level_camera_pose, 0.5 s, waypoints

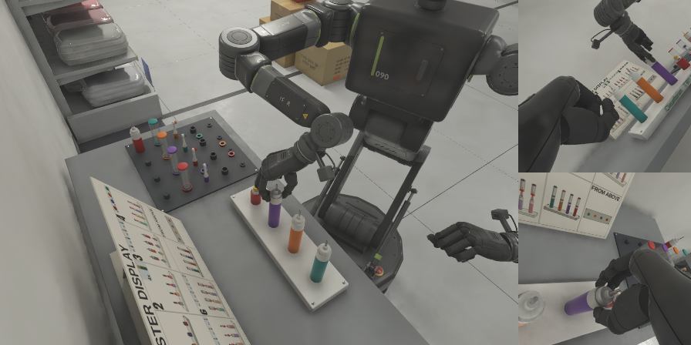R 52 608 514, 0 100 0, -100 0 4, 21, tips 11 28 124, 24 65 125, 6 63 125, -10 44 55, -22 42 51. L 387 624 372, -79 61 -10, 62 77 -15, 0, tips 35 -65 102, 21 -42 64, 6 -40 64, -10 -38 59, -22 -37 55. Base. Camera 741, 1 72 70, 100 -2 0
R513652379500600500400500504021t500500500i500500500m500500500r500500500l500500500 L597656343421561490562577485000t500500500i500500500m500500500r500500500l500500500 B500500500

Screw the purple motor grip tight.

R513652378500600500400500504025t500499500i500502500m500502500l501499501 Lt500500499
